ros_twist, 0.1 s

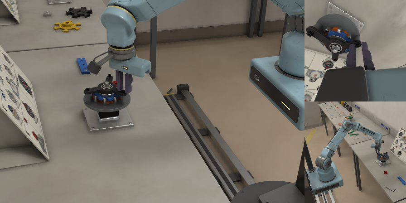R 645 64 117, -1 -1 -100, -66 75 0, 15. Base. Camera 921 1212 743, -26 -83 -49, -96 29 2

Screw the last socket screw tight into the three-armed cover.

twist: {linear: {x: 0.002, y: 0.001, z: 0.032}, angular: {x: 0.00, y: 0.00, z: 0.00}}
gripper: {position: 0.015}
cmd_vel: {linear: {x: 0.000, y: 0.000}, angular: {z: 0.00}}
